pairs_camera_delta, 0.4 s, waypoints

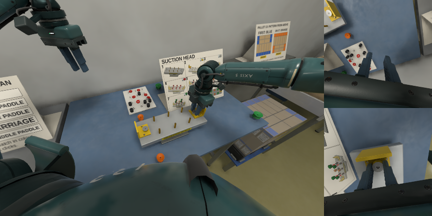R 164 14 534, 0 69 72, 43 65 -62, 23. L -293 -144 385, 0 70 72, -98 -16 15, 28. Base. Head 15 46. Camera 1339, 0 -69 -72

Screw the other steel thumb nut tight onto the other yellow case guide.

R: position x=+1 y=-1 z=+0 rotation rx=+0.0 ry=+34.3 rz=+35.8 grip=-23 | L: position x=+0 y=+0 z=+0 rotation rx=+0.1 ry=+0.0 rz=+0.2 | base forward=+0 left=+0 turn_left=+0.0
